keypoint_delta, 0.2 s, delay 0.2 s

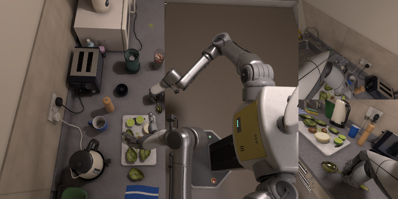R 93 1289 484, 5 99 -16, -96 1 -26, 4, tips 17 40 135, 26 60 136, 7 61 135, -10 44 66. L -14 775 189, -40 61 69, 73 -25 64, 104, tips 9 10 133, 25 -112 135, 6 -113 135, -11 -113 131. Camera 2219, 3 94 35, 100 -4 0

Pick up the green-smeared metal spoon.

R513501504479500492487500511t501505498i499497500m500499499r500500500 L499500500501501500501501500
